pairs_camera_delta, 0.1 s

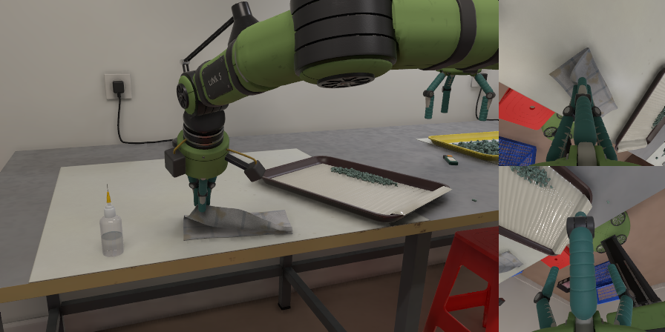R 412 -99 865, -1 96 28, 94 -9 32, 102. L -86 66 765, -9 77 64, -11 -64 76, 4. Camera 1077, 1 -96 -28

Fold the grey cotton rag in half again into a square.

R: position x=+0 y=+0 z=+0 grip=+1 | L: position x=+0 y=+0 z=+0 grip=-4
